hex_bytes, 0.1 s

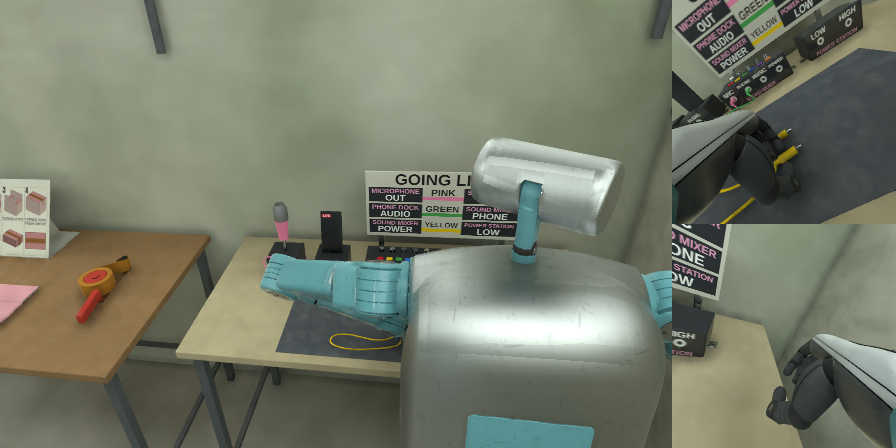R 614 851 998, -9 94 33, 70 -17 69, 11, tips 17 29 106, 17 66 108, 6 43 74. L 143 965 956, 17 98 1, -4 2 -100, 9, tips 17 -30 107, 18 -65 108, 6 -44 74. Base. Camera 967, -3 51 86, 100 6 0

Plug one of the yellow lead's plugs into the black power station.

800800800800800800E318008008008008008008008008007FD803810800800800E65800800800800800800800800800800800800
